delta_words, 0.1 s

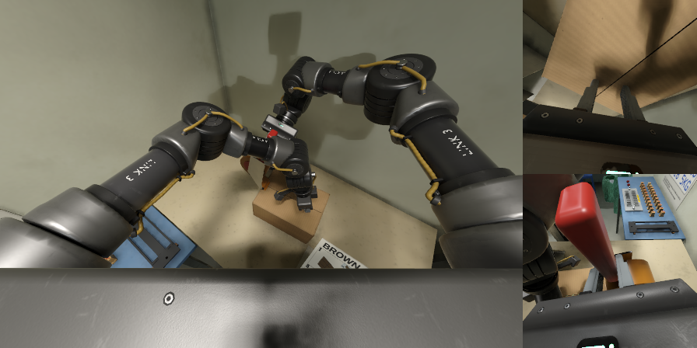R 13 445 373, -50 56 -66, -85 -19 48, 22. L 179 634 285, 32 95 -1, 4 0 100, 40. Base. Head 0 56. Camera 783, 0 83 56, 100 0 0

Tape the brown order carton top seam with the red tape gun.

R right 5 near 2 tipaway 0 close 21 L left 1 down 4 tipleft 1 open 1 E501500
